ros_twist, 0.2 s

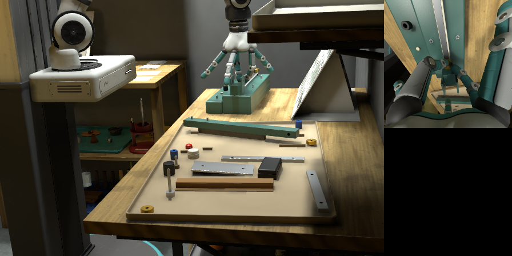R 504 229 99, 1 0 -100, 41 -91 0, 79, tips 0 -12 146, 110 -36 131, 9 10 146, -68 95 129, -112 -37 130. Base. Camera 764 -1410 438, -24 93 -29, 97 24 -6

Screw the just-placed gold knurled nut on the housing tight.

twist: {linear: {x: 0.005, y: 0.000, z: 0.031}, angular: {x: 0.01, y: 0.03, z: 1.33}}
gripper: {position: 0.083}
thumb: {thumb_x: 0.000, thumb_y: -0.015, thumb_z: 0.006}
index: {index_x: 0.000, index_y: 0.000, index_z: 0.000}
middle: {middle_x: -0.007, middle_y: 0.006, middle_z: -0.002}
ring: {ring_x: 0.000, ring_y: 0.000, ring_z: 0.000}
little: {little_x: 0.000, little_y: 0.000, little_z: 0.000}
cmd_vel: {linear: {x: 0.000, y: 0.000}, angular: {z: 0.00}}
